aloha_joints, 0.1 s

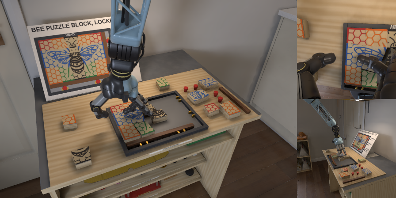R joints -24 50 -29 103 55 30 68, 773 50 60, 19 7 -98, -32 -94 -13, 51, tips 0 -38 160, 30 122 159, 0 36 162, -30 120 161. Torso joints 504. Camera 263 371 591, 57 -54 -62, -68 -74 1
[-0.427, 0.868, -0.512, 1.805, 0.963, 0.532, 1.182, 0.34, 0.000, -0.038, 0.160, 0.030, 0.122, 0.159, 0.000, 0.036, 0.162, -0.030, 0.120, 0.161, 0.504]

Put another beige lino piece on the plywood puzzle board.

[-0.398, 0.850, -0.523, 1.826, 0.937, 0.567, 1.163, 0.34, 0.000, -0.038, 0.161, 0.030, 0.125, 0.157, 0.000, 0.036, 0.163, -0.030, 0.124, 0.156, 0.504]
